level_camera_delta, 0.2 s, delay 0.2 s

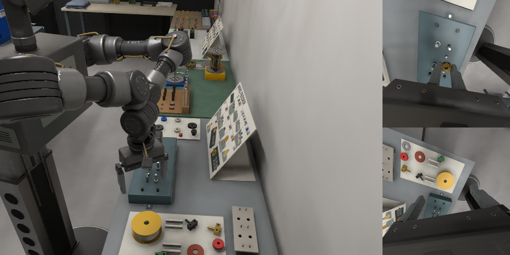R -110 583 612, 0 100 0, -86 0 -51, 110. L -136 722 877, 0 100 1, -100 0 1, 22. Camera 1705, 2 54 84, 100 -4 0

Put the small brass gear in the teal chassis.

R500500501 L500512501499500500495
